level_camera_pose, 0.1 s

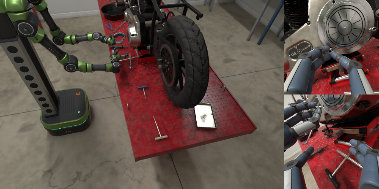R -160 1036 1409, 41 10 90, 87 24 -43, 92, tips 0 -55 146, 12 54 147, -12 54 147. L -140 942 1488, 95 -15 26, 30 53 -79, 0, tips 0 6 144, 12 -14 147, -12 -8 147. Base. Camera 1906, 2 76 65, 100 -2 0
R460759602541510590587524457092t500500500i500500500m500500500 L465735622595485526530553421000t500500500i500500500m500500500 B500500500

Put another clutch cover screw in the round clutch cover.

R460759602541510590587524457093m500501500 L466736622595485526530553421000t500497499i500503498m500501500
